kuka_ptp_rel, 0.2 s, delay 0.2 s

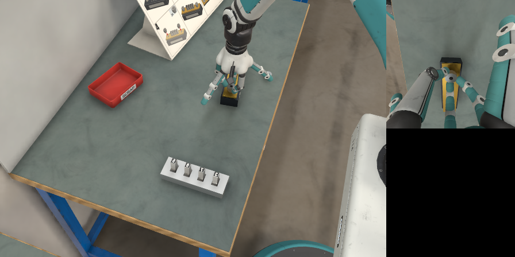R joints 41 55 93 0 31 4, 484 -370 923, 0 -1 -100, 71 -70 1, 22, tips 0 -18 150, 113 -36 129, 11 17 149, -12 14 149, -113 -37 129. Torso joints 863. Base. Camera 305 443 1783, 21 -57 -80, -94 -35 0

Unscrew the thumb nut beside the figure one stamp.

PTP_REL {A1 0.06, A2 -0.13, A3 0.13, A4 0.27, A5 0.03, A6 -21.78}
GRIP(6.6)
